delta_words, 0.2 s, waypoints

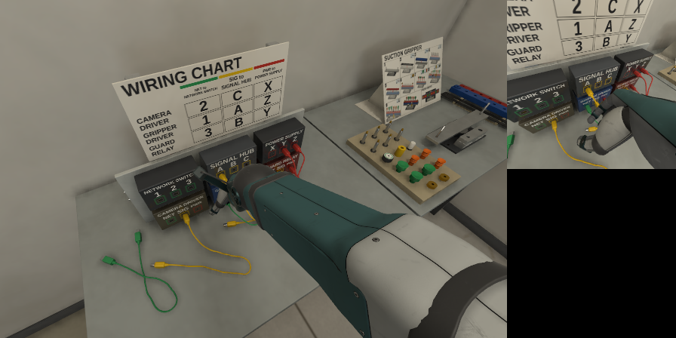R -87 495 319, -57 82 -7, 32 30 90, 16, tips 15 25 125, 15 69 125, 7 43 74. Base. Head 53 49. Camera 698, 0 75 66, 100 0 0

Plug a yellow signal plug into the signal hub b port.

R left 7 down 16 near 7 tipaway 3 ccw 8 tipright 3 open 1t500500500i500500500m500500500 B500500500
